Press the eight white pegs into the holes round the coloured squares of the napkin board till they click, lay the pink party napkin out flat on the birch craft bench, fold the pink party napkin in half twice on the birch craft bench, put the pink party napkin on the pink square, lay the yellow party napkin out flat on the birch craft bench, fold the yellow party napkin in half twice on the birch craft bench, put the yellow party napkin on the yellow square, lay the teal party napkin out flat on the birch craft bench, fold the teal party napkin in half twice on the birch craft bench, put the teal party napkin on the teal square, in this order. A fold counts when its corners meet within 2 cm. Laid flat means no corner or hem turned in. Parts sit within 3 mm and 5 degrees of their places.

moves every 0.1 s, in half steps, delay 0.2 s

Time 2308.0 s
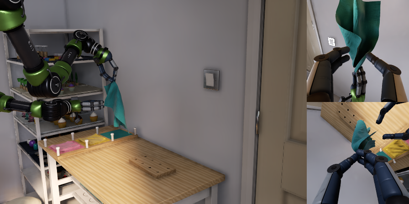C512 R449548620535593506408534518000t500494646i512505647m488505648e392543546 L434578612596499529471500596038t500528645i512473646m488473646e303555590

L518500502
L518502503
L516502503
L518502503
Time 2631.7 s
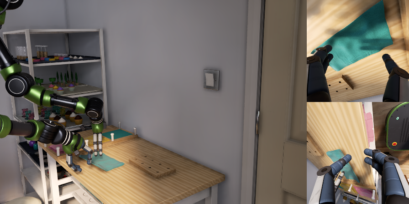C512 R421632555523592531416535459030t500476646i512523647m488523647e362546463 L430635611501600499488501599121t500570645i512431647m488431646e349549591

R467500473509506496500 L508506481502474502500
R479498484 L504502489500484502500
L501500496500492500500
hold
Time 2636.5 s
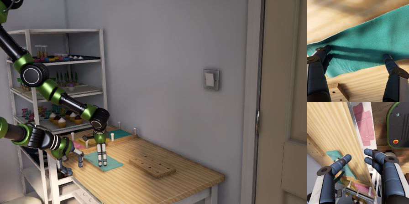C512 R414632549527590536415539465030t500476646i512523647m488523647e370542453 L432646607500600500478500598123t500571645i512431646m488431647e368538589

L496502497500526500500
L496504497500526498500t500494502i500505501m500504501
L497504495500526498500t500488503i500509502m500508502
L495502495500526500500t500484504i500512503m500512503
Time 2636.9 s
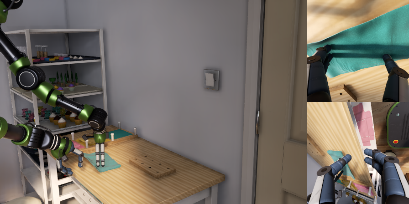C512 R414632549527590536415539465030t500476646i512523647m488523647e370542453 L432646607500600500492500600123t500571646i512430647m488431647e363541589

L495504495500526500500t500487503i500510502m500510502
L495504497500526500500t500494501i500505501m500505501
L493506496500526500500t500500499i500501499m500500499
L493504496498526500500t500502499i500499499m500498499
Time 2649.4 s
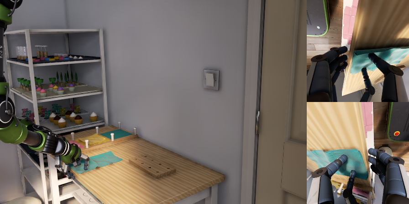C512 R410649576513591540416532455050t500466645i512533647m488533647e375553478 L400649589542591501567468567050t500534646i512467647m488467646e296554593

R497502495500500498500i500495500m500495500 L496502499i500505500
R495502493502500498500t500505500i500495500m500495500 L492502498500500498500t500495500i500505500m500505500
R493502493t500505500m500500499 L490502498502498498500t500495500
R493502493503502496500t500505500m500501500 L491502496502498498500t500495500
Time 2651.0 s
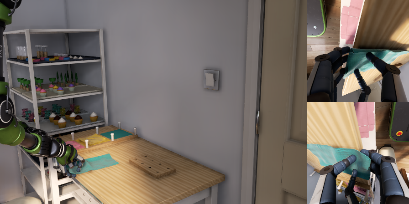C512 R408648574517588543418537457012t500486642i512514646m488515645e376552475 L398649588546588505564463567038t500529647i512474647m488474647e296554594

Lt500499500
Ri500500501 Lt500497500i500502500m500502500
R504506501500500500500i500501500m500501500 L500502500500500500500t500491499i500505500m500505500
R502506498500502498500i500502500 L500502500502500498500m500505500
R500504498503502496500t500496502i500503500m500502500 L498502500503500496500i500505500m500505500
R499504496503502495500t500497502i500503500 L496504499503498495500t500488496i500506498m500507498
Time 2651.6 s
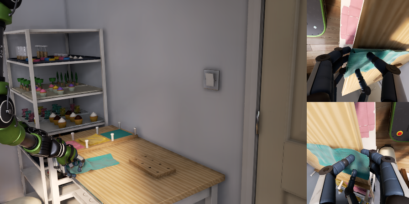C512 R408648574518588544418538457015t500484643i512516647m488517646e377552475 L398649588546588505564463567036t500529647i512476647m488476647e296554594

R499504496504504493500t500497502 L494504499505498495500t500475490i500516494m500516494
R497504495504504493500 L494502499505498493500t500468485i500521491m500522491
R497504495505504493500t500498501 L494504499505498493500t500478490i500514495m500515494
R496502497505502493500 L496504499505498493500t500490497i500508498m500509497
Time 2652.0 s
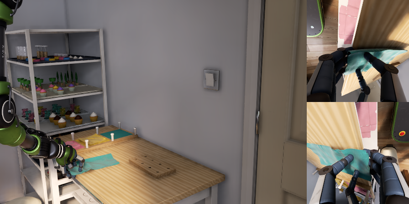C512 R408648574521587545418541459021t500480645i512519646m488518646e378552475 L398649588549587507562459567018t500520644i512484645m488484645e296554595

R498502498505502493500 L498504502505498495500t500500502i500503500m500505499
R498502500503502495500 L498504502503498495500t500504504i500499502m500501501
R498504500503502496500t500501500 Lt500507505i500498502m500499502
Lt500506504
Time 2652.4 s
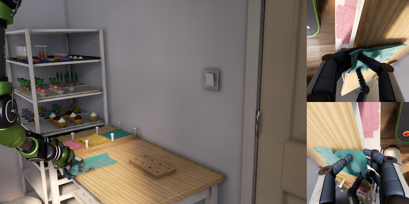C512 R408649573526584547420546462023t500478646i512519646m488518646e379552476 L397648587553584511560454566000t500506639i512490643m488489644e296554596

L500504502
Lt500503502
Rt500502499 Lt500503502i500499501
Rt500503499 Lt500503502m500499500
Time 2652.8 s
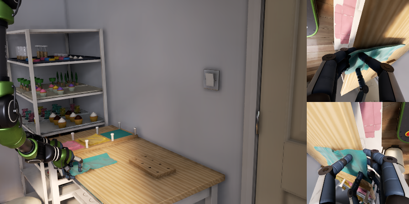C512 R408649573528583548420548463024t500478646i512519646m488518646e380552476 L397648587554583512559453566006t500511643i512488645m488488646e297554596

Lt500503502
Rt500503499
Rt500503499
Lt500502501
Rt500503499
R500500500i500499500 Lt500502501m500500501
R500498500t500507498i500495499m500496499 L500500502t500503501i500498500m500498501
R500494500t500511496i500491497m500492497 L500498502t500505501i500496500m500496500
R500490500t500513495i500490497m500490497 L500494502t500506501i500495500m500495500
R500486500t500508497i500493498m500493498 L500490500i500496500
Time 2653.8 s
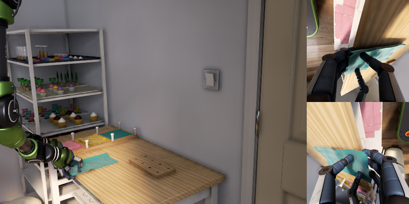C512 R408649573527583548420548463018t500482644i512517646m488517646e380552476 L396648588554583512559453566011t500514645i512487646m488486647e296554596

R500484500t500501501i500499501m500499501 L498488500
R500484502t500496503i500502501m500501501 L496490497502500502500
R500484502m500501501 L496490497
R500486502500498500500t500497502i500501501m500501501 L498490500
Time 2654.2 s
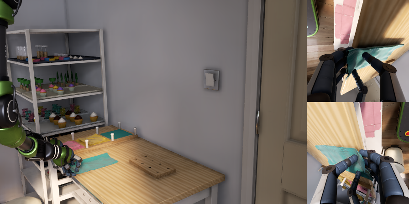C512 R408647573527583548420547463003t500491642i512511645m488511644e380552475 L396647588554583512559453566020t500519646i512482646m488482647e295554596

R500488502t500492502i500506502m500507502 L498490502
R500492500
R498502500500500500500i500505501 L500502498
hold
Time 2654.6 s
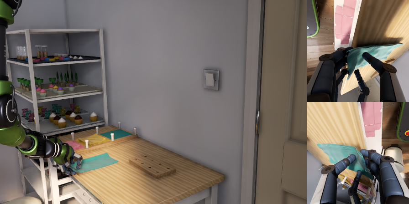C512 R408644573527583548420547463013t500485645i512515646m488515646e380551473 L396645588553584512559453566020t500519646i512482646m488482647e294553597

hold
hold
hold
hold
Rt500504500i500494500m500495500 Lt500495500i500504500m500505500
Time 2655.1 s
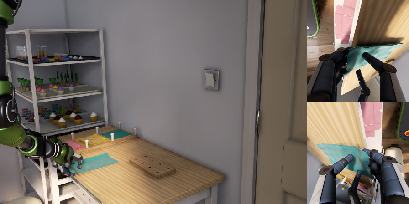C512 R408645573527583548420547463020t500481645i512518647m488518647e380552473 L396646587553584512559453566020t500519646i512482646m488482647e295553597

hold
Rt500504500i500494500m500495500 Lt500495500i500504500m500505500
Rt500504501i500494500m500495500 Lt500495500i500504500m500505500
Rt500504501i500494500m500495500 Lt500495500i500504500m500505500
Rt500505500i500494500m500495500 Lt500495500i500504500m500505500
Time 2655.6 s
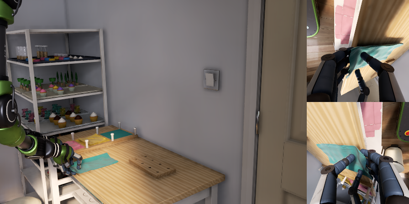C512 R408645573527584548420547463011t500485645i512513647m488514647e380552473 L396646587553584512559453566011t500514646i512486646m488486647e295553597

Rt500506500i500499499m500495500 Lt500495500i500505500m500505500
Rt500506500m500495500 Lt500495500i500505500m500505500
Rt500506500m500494500 Lt500495500i500505500m500505500
Rt500506499m500494499 Lt500494500i500505500m500506500
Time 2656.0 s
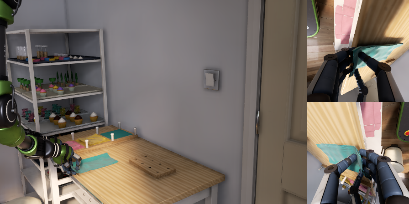C512 R407645573527584548420547463002t500491646i512511648m488508647e380551473 L396646587553584512559453566001t500509646i512490646m488492647e295553597

Rt500507499m500493499 Lt500494499i500501499m500507499
Rt500505498i500496499m500495498 Lt500496498i500503499m500504498
Rt500508496i500493498m500492497 Lt500492496i500506498m500507497
Rt500510494i500491497m500490495 Lt500489495i500508497m500509496
Rt500508496i500493498m500492496 Lt500491496i500507498m500508497
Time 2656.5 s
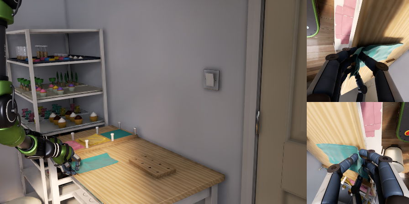C512 R407645573527583548420547463000t500493647i512512647m488507649e380552474 L396646587553584512559453566000t500507647i512491647m488494648e295553597

hold
hold
hold
hold
hold
hold
hold
L500500502
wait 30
R502492498 L500492502
R503482496500500502500 L499482504498500502500
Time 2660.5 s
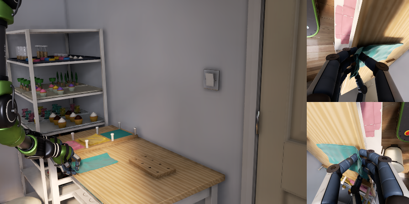C512 R407645573527584548420547463000t500494646i512511647m488507648e380552473 L396646587553584512559453566000t500506646i512492647m488493648e295553597

R506472499497500504500 L505470507495502503500
R510466500495498507500t500508497m500491497 L508464512495502505500
R513462505492498509500t500509496i500493497 L511462514494502509500t500490496i500507497
R516460509492498511500t500510496m500490496 L515462517494502511500t500490495i500508497m500510496
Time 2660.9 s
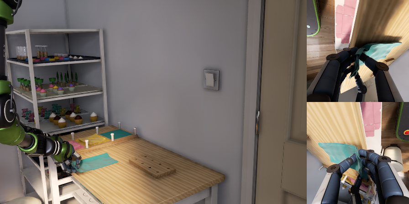C512 R408642573525584547420546462000t500494646i512510647m488508648e380551472 L397642588552585510560455566000t500506646i512493647m488493648e293553597

R522462513492496511500t500511495i500492497m500489495 L519462518492502511500t500489495
R526464513492496511500 L522464521492504511500t500488494i500509496m500511495
R528466514492496511500 L526464522492504511500
R529468516492496511500 L528466524494504511500
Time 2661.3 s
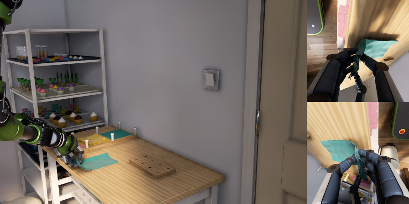C512 R411636575519588544418539458000t500494646i512510647m488508648e376550470 L400636590547588506563462567000t500506646i512493647m488493648e290552596

R531468516492496511500 L528468526494504511500
R533470519492496511500 L528472526494504511500
R537472520492496511500 L529476526492504511500
R537478520492496511500 L531480527491504513500
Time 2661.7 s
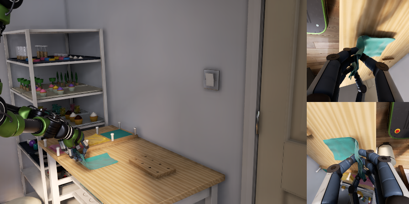C512 R415631578512591540416531455000t500494646i512510647m488507648e371551472 L404631594542591500567469567000t500506646i512493647m488493648e290553592

R538480522490496510500 L533482529491504513500
R536482523489496512500 L533484529491504513500
R531486520492496511500 L528486526494504511500
R524490515494496509500 L520490522494502509500
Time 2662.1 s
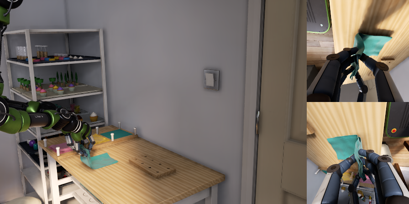C512 R421627582506593536416524452000t500494646i512510647m488508648e370552478 L410628598535593494571477567000t500506646i512493647m488493648e295554589

R515494507 L511494514i500508497
hold
hold
hold
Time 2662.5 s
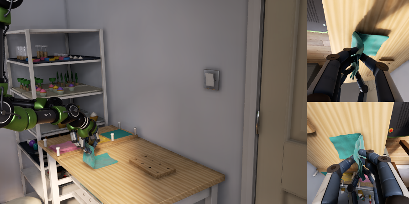C512 R425626585500594533416518449000t500494646i512510647m488507648e371554484 L414627601531595491573483567000t500506646i512493647m488493648e300555588

hold
hold
hold
hold
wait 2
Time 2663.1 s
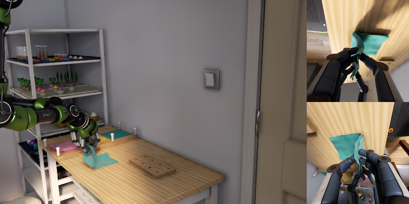C512 R425626585500594533416518449000t500494646i512510647m488507648e371554484 L414626601531595491573483567000t500506646i512493647m488493648e300555588

hold
R504504501496500501500 L501502506499502504500
R509506504495500505500 L506504509499502506500
R516510511493500507500 L513508515496502507500
R522514514492498509500 L519510518496502509500
R523516517490498508500 L523512519494502511500
